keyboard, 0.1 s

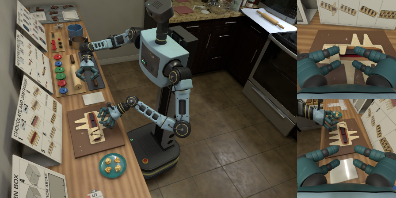R -290 910 1071, 15 50 -85, -99 0 -17, 29, tips 19 -23 109, 19 23 109, -19 23 109, -19 -23 109. L -192 1000 835, -81 50 -31, -36 0 93, 26, tips 19 21 109, 19 -21 109, -19 -21 109, -19 21 109. Base. Camera 1076, 6 69 72, 100 -8 0

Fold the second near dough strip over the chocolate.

L> d4 f11 w3 l1
